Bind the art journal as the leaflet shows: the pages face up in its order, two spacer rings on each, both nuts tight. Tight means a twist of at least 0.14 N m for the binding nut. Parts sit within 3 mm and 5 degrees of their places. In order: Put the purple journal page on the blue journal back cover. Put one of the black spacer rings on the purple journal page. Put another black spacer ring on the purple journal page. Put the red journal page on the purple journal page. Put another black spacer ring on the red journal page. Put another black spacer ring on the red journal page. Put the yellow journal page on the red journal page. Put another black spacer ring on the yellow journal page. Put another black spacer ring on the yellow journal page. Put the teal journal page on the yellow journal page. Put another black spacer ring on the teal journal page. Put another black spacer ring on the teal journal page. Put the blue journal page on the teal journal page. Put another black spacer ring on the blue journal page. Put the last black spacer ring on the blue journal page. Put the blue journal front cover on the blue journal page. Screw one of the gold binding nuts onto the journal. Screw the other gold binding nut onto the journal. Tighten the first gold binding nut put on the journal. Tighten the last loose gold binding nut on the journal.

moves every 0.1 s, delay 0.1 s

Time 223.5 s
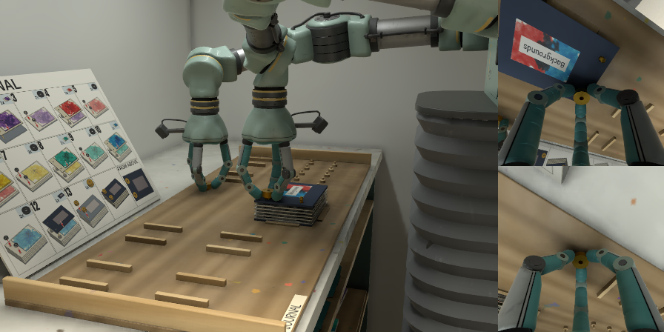C514 R475577527500600500531500595020t500481646i515509647m486509646e543501544 L507567479500600500574500433024t500520646i516489647m482489647e503478415

L502499500500436500500i503498500m498499500
L502499500500436500500i503499500
L502498500500435500500
L501499500500435500500i502500500
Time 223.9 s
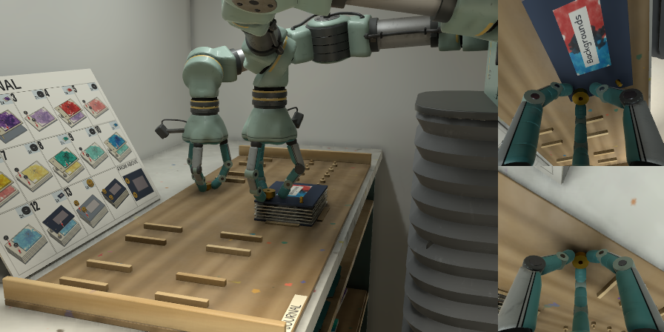C514 R475577527500600500531500595020t500481646i515509647m485508646e543501544 L507567479501600500600499507030t500523647i519488647m480488647e502481414

L501499500500435500500
L501499500500435500500
L501498499500436500500
L501498499499436500500
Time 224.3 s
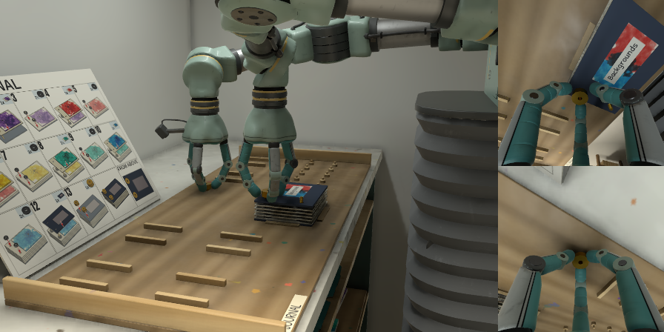C514 R475577527500600500531500595020t500481646i515509647m485508646e543501544 L507567479501600500564499577031t500523647i520488647m480488647e502485412

L501498500499436500500
L501499500500435500500
L501499500500435501500
L502499499500435501500
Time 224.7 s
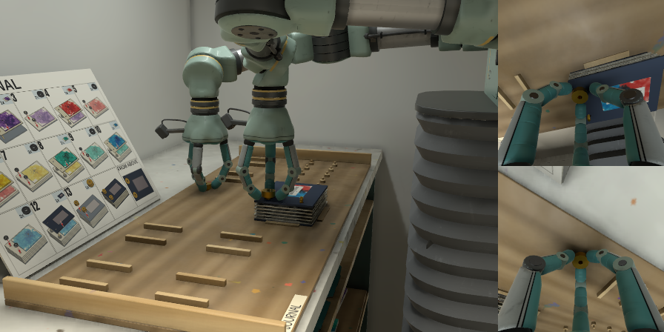C514 R475577527500600500531500595020t500481646i515509647m485508646e543501544 L507567479500600500489500599031t500523647i520488647m480488647e501490411

Ri492495496m507498497 L501499500500435500500
L501499500500435500500
L501499500500436500500
Ri493496497m507497497 L502499500500436500500
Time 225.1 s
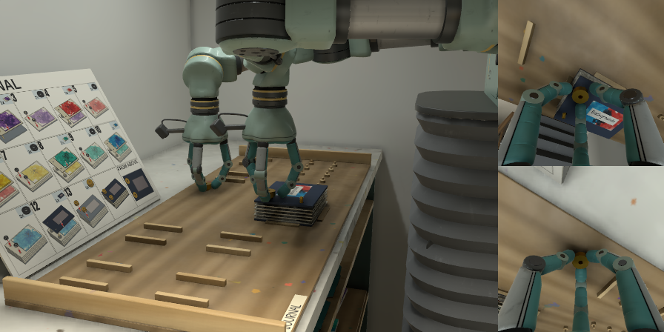C514 R475577527500600500531500595020t500481646i515509647m485509646e543501544 L507567479500600500420500560031t500523647i520488647m480488647e501495410

L502499499500436500500
L501499499500435500500
L501499499500435500500
L501498500500435500500
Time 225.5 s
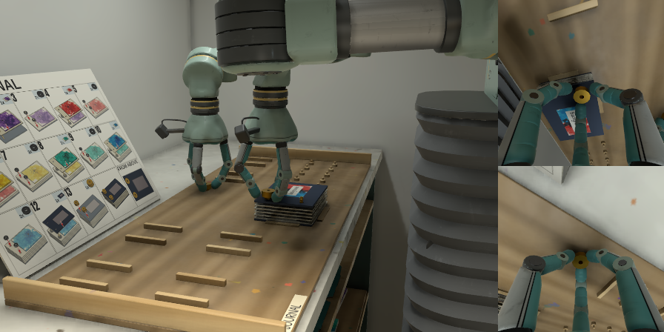C514 R475577527500600500531500595020t500481646i515509647m485509646e543501544 L507567479500600501401500484031t500523647i520488647m480488647e501501409

L501499500499435500500e502521501
L501499500499436500500
L501499500500436500500
L501498500500436500500
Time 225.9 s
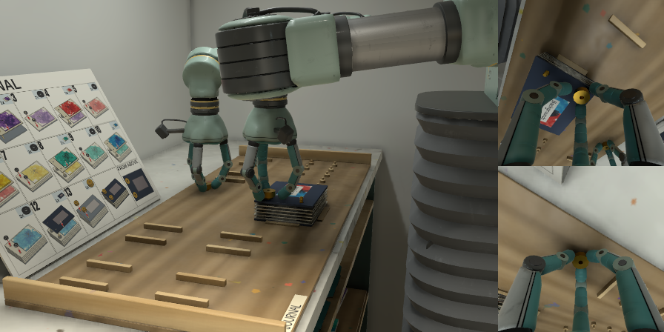C514 R475577527500600500531500595020t500481646i515509647m485509646e543502544 L507567479500600500443500418031t500523647i520488647m480488647e502508409

L502498500500435500500
L502499500500435500500
L501499500500444500500
L501499500500465500500
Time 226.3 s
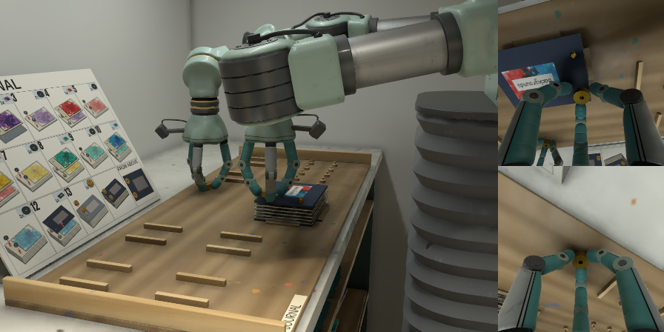C514 R475577527500600500531500595020t500481646i515509647m485509646e543501544 L507567479500600500518500402031t500523647i520488647m480488647e503515409

hold
hold
hold
L501499500500502501500t500498500i498502500m502502500
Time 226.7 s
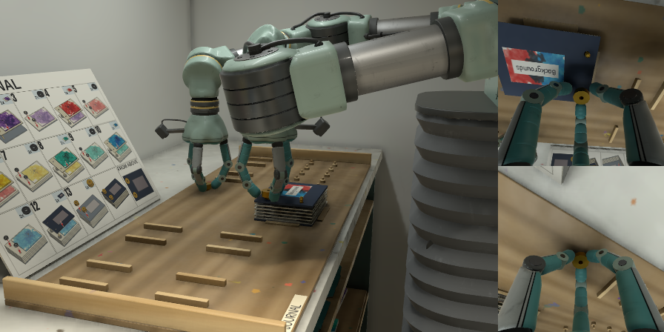C514 R475577527500600500531500595020t500481646i515509647m485509646e543501544 L507567479500600500531500405031t500523647i520488647m480488647e504516409

L501499500500508501500t500495500i496503500m505503500
L501499500500526500500i495503500
L501499500500546500500t500495500i495503500m505503500
L501499500500559500500t500501500i495503500m500500499
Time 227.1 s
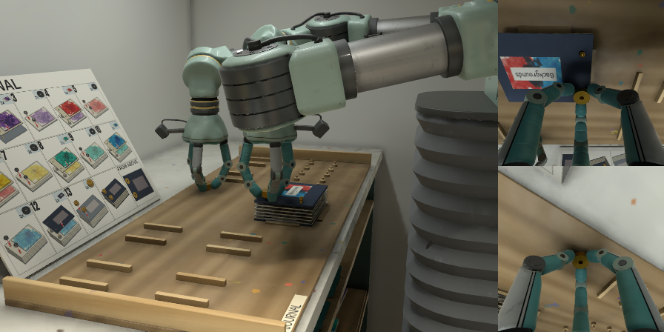C514 R475577527500600500531500595020t500481646i515509647m485509646e543501544 L507567479500600500504500400022t500519647i516491647m483490647e503514409

L502499500500564500500t500501500i497501500m500500499
L501498499500564500500t500494497i494504496m508504496
L501498499500564500500t500487495i489507493m514508494
L501499500500564500500t500484493i485510491m518511491
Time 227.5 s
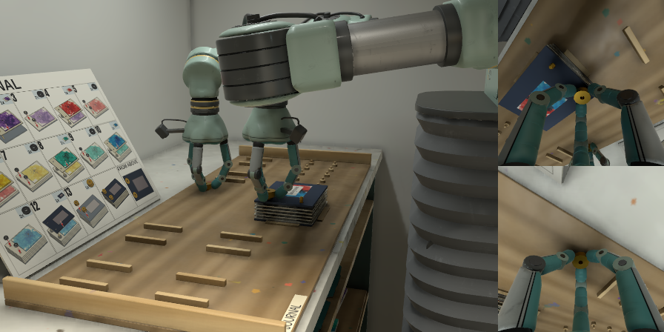C514 R475577527500600500531500595020t500481646i515509647m485509646e543501544 L507567479500600500431500428019t500519647i513491646m485491646e502507409

L501499500500565500500i486511491m516510491
L501499500500565500500
L501498500500565500500i487511491
L501498500500564500500
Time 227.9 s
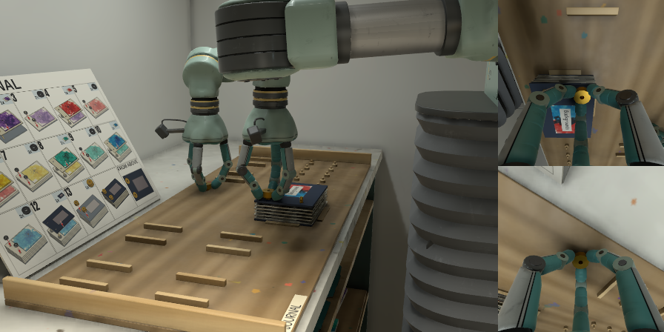C514 R475577527500600500531500595020t500481646i515509647m485509646e543501544 L507567479500600500400500500018t500518647i513491646m486492646e501500409

L501499500500564500500
L501499501500565500500
L501499501500565500500i487512491m514510492
L501499501500565500500
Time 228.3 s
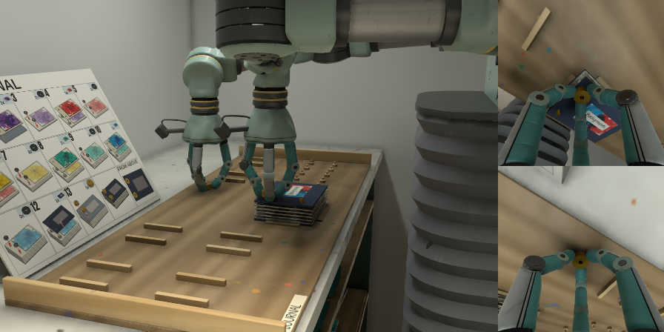C514 R475577527500600500531500595020t500481646i515509647m485509646e543501544 L507567479500600500431500572018t500518646i513491646m486491646e501494410

L501498500500565500500
L501498500500565500500
L502498501500565500500i488513491
L502498501500564500500
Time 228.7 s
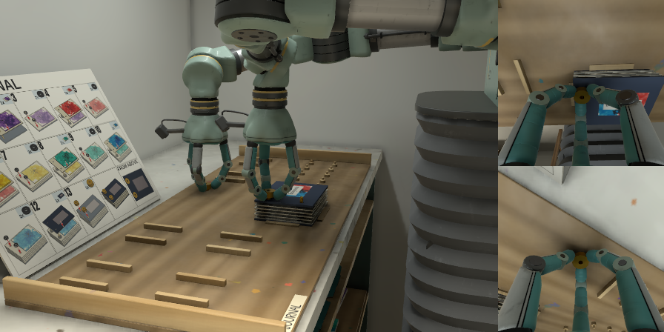C514 R475577527500600500531500595020t500481646i515509647m485509646e543501544 L507567478500600500505500600018t500518646i513491646m486491646e501488412

Ri492496497m506497498 L502498501500564500500
L502499501500565500500
L502499501500565500500
L502498501500565499500
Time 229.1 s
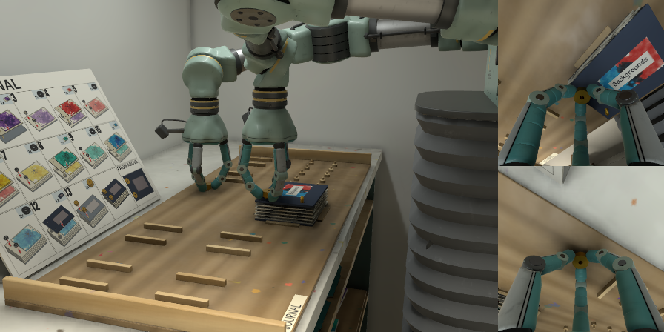C514 R475577527500600500531500595020t500481646i515509647m485509647e543501544 L507567479500600500575500566018t500518646i513491646m486491646e502483413

L502498500500565500500
L502499500500565500500
L502498500500565500500i488514491m513511492
L502499500500564500500
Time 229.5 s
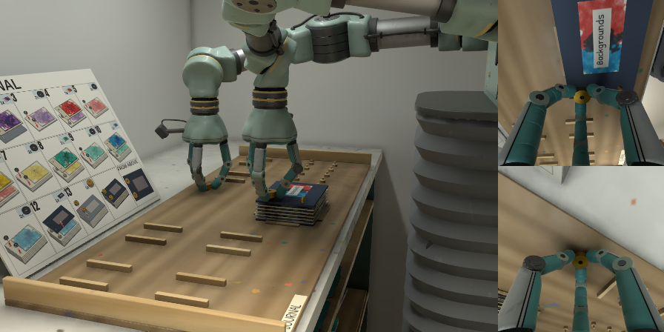C514 R475577527500600500531500595020t500481646i515509647m485509647e543501544 L507568479500600500600500491018t500518647i513492646m486491646e503480415

L502499500500564500500
L502499499500565500500
L502499499500561500500
L501499499500542500500
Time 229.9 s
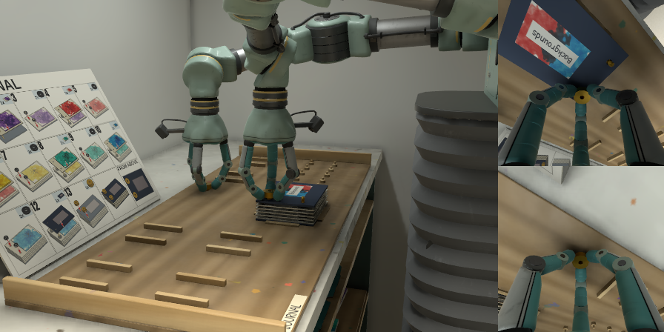C514 R475577527500600500531500595020t500481646i515509647m485509647e543501544 L507568479500600500563500422018t500518647i513492646m486492646e503477416

L501498499500521500500
hold
hold
hold
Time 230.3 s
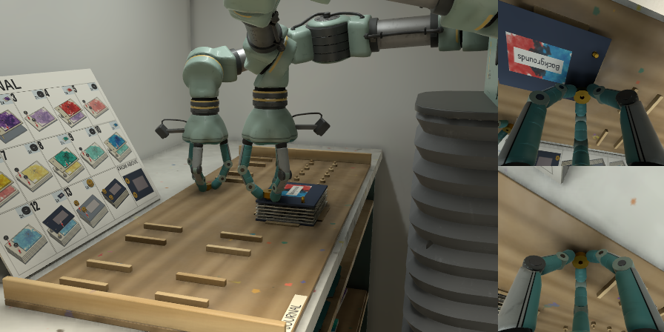C514 R475577527500600500531500595020t500481646i515509647m485509647e543501544 L507568479500600500548500412018t500519647i514492646m486492646e504476416

L501499500500497500500t500489495i491509494m509508495
L501499500500492500500t500496498i497504498m503503498
L501499500500474500500t500501500i501500500m499500500
L502499499500454500500t500502500i502499500m498499500
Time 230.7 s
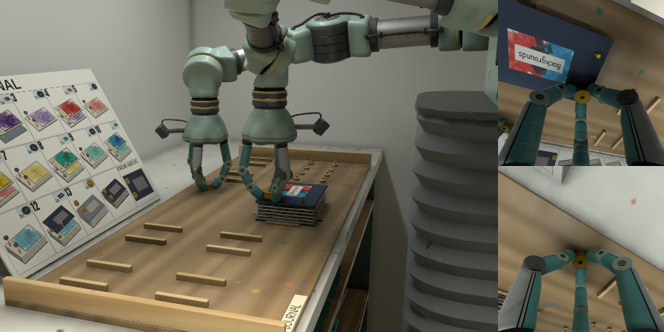C514 R475577527500600500531500595020t500481646i515509647m485509647e543501544 L507568479500600500558500418020t500520647i514492646m485491646e503476416

L502499499500441500500t500503500i503498500m497499500
L501499499500436500500t500503500i503498500m497499500
L501499500500436500500t500502500
L501499500500435500500i503498500m498499500
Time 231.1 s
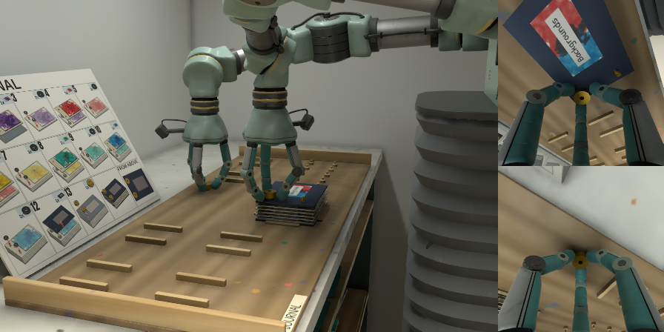C514 R475577527500600500531500595020t500481646i515509647m485509647e543501544 L507568479501600500598499481027t500524647i518490646m482489647e503479415

L501499500500435500500m498499500e497516496
L501498500500435500500
L501499500500435500500
L501499500500436500500
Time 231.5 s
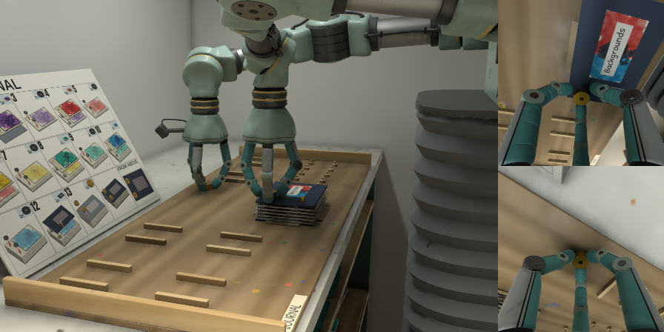C514 R475577527500600500531500595020t500481646i515509647m485509647e543501544 L507567479501600500582499558030t500524647i520489646m480489647e502484413

L501499500500436500500
L502498500500436500500
L502499499499435500500
L501498500499435500500
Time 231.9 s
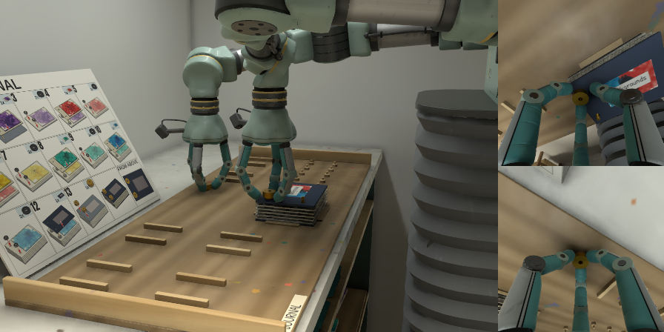C514 R475577527500600500531500595020t500481646i515509647m485509647e543501544 L507567479501600500515500599030t500524647i520489646m480488647e501489411

L501499500500435500500
L501498500500435501500
L502499499500436501500
L501499500500436500500
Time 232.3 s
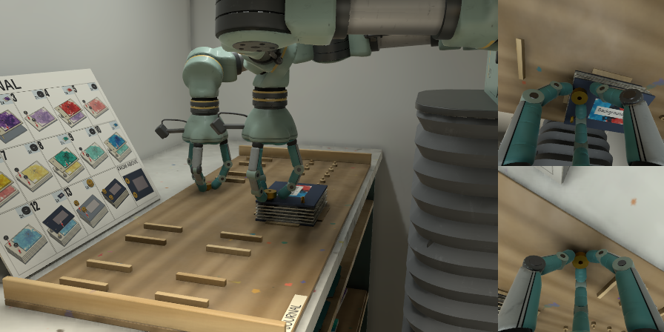C514 R475577527500600500531500595020t500481646i515509647m485509647e543501544 L507567479500600500439500579030t500524647i520489646m480488647e501493410

L501499500500436500500
L501499500500435500500
L501499500500435500500
L501499500500435500500
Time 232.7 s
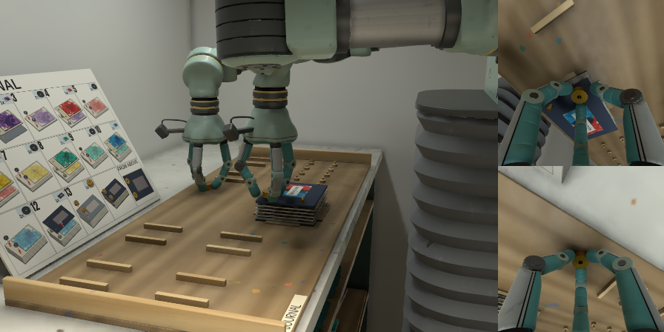C514 R475577527500600500531500595020t500481646i515509647m485509647e543501544 L507567479500600500401500510030t500524647i520489646m480488647e501500409

L501498500500435500500
Ri492495496m507497497 L501498500500436500500
L501499500500436500500
L501499500500436500500
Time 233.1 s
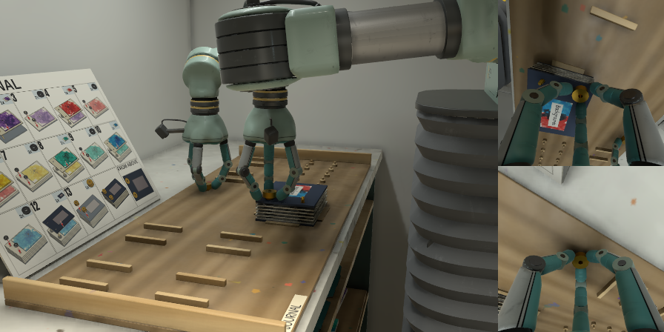C514 R475577527500600500531500595020t500481646i515509647m485509647e543501544 L507567479500600500424500435030t500524647i520489646m480488647e502506409

L502499500500435500500
L502499500500435500500
L501499500500435500500
L501499499500439500500
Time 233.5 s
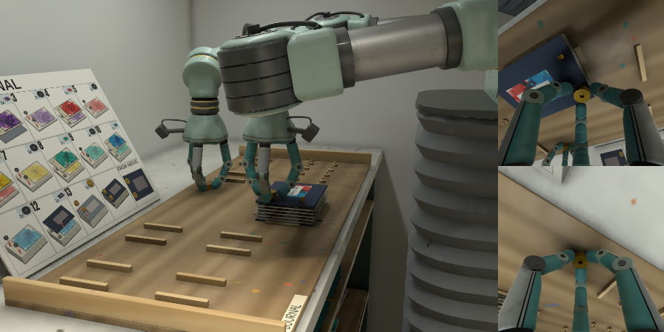C514 R475577527500600500531500595020t500481646i515509647m485509647e543501544 L507567479500600500494500400030t500524647i520489646m480488647e503513409

L501499499500458500500
hold
L501498500500495500500
hold
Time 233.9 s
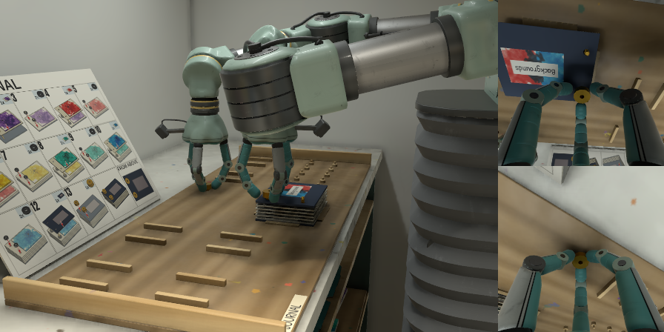C514 R475577527500600500531500595020t500481646i515509647m485509647e543501544 L507567479500600500531500405030t500524647i520489646m480488647e504516409

hold
L501499500500502500500t500497500i499501500m502501500
L501499500500508500500t500494500i496502500m504503500
L501499500500525500500
L501499500500544500500t500499499i496502500m505503500
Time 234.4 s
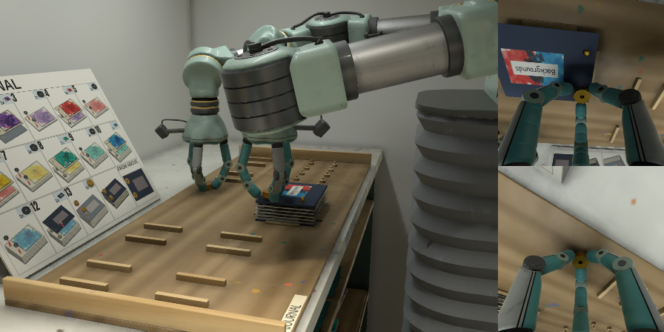C514 R475577527500600500531500595020t500481646i515509647m485509647e543501544 L507567479500600500525500403025t500521647i518490646m482490647e504515409

L501499500500557500500t500501499i496502500m505502500
L501499500500562500500i496502500m501500499
L502499499500562500500t500496499i497502498m505502497
L501498499500562500500t500489496i490507494m512507493
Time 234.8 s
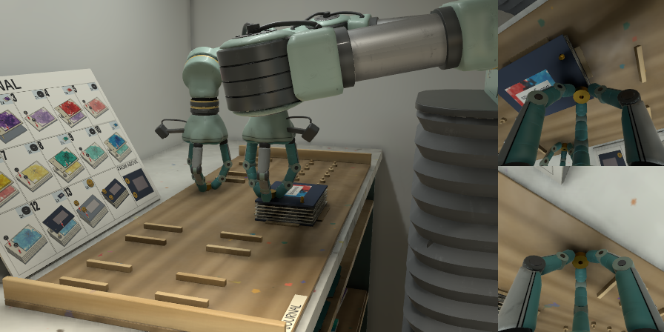C514 R475577527500600500531500595020t500481646i515509647m485509647e543501544 L507567479500600500458500409022t500521647i515490647m485492647e502508409

L501498499500562500500t500483492i483512488m519511489
L501498500500562500500t500482491i481514487m520512487
L501498500500563500500m519512488
L501498500500563500500
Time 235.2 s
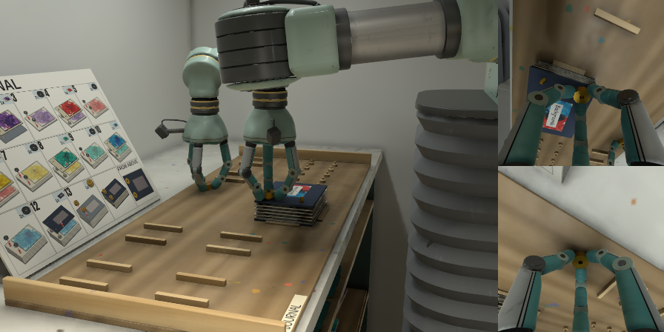C514 R475577527500600500531500595020t500481646i515509647m485509647e543501544 L507568479500600500406500465017t500519646i513490646m487492645e501502409

L501498500501563500500i482514488
L501498500501560500500
L500498500501551500500
L501498501500541500500
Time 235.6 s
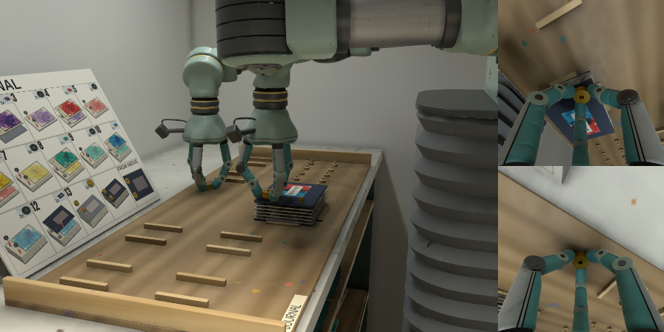C514 R475577527500600500531500595020t500481646i515509647m485509647e543501544 L507568479500600500408500540017t500519646i513490646m488492645e501496410

L501498501500534500500m517513489
L501498501500532501500
L500498501500531500500
L500498501500531500500
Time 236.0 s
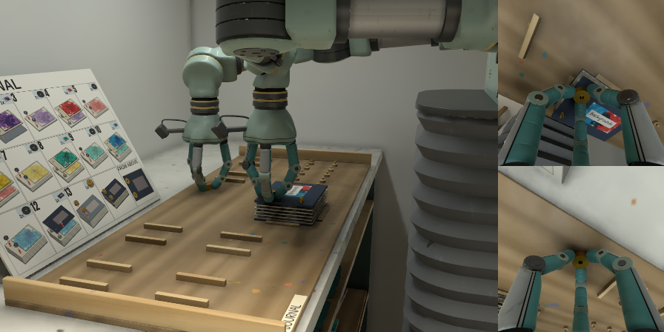C514 R475577527500600500531500595020t500481646i515509647m485509647e543501544 L507568479500600500434500575017t500519646i513490646m487492646e501493411

L500498501500531500500
L501498501500531500500
L501498501500531501500
L501498501501531500500
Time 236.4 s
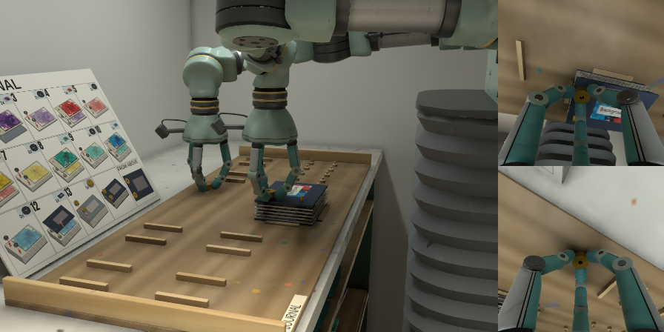C514 R475577527500600500531500595020t500481646i515509647m485509647e543501544 L507568479500600500468500595017t500518646i513490646m487492646e501490411

L501498501501531500500i483515488
L501498501500531500500
L501498501500531501500
L501498501500531500500t500482491m517514489
